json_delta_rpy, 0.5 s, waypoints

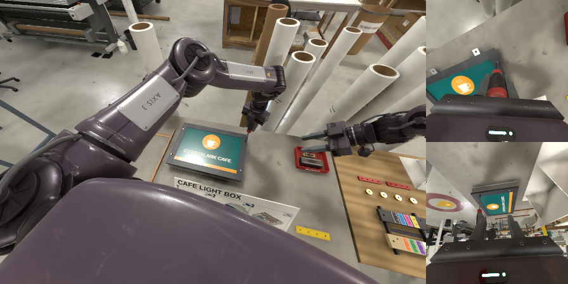R 517 -187 1175, -6 71 -71, -100 -8 1, 47. L 600 26 1079, 0 0 -100, -33 -94 -1, 29. Base. Head 23 57. Camera 121 25 1633, 49 21 -84, 39 -92 0

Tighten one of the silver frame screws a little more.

{"right": {"position": {"x": 0.4, "y": 0.1, "z": -0.3}, "rotation": {"roll": -0.1, "pitch": 0.0, "yaw": 0.0}}, "left": {"position": {"x": -1.0, "y": -1.1, "z": -3.4}, "rotation": {"roll": -0.2, "pitch": 0.2, "yaw": -12.4}, "grip": 0.00}, "base": {"forward": 0.1, "left": 0.1, "turn_left": 0.0}}
